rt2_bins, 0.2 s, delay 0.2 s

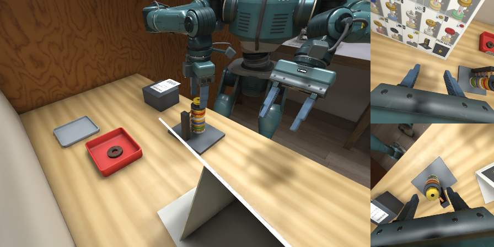R 510 -99 148, 0 -1 -100, 73 68 0, 70. L 586 130 184, 54 -20 -82, -34 -94 0, 60. Base. Camera 981 94 443, -70 -36 -62, -44 90 -3

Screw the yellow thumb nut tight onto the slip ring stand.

0 108 111 142 128 128 128 92 128 128 128 128 128 128 117 128 128 128
